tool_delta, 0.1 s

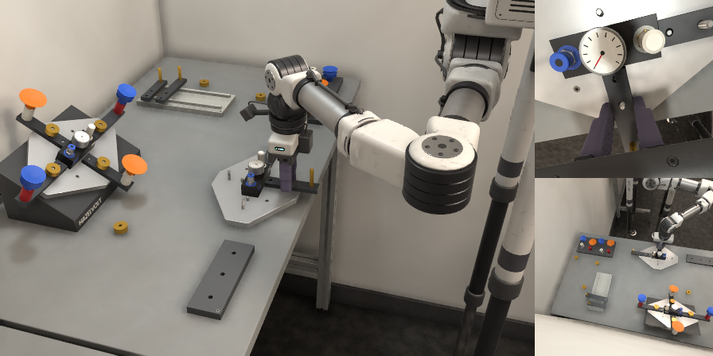R 36 679 992, 2 100 -1, 28 0 96, 23. Base. Camera 1573, 0 56 83, 100 1 0

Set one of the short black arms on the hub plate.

R501500505500500500477 B500500500
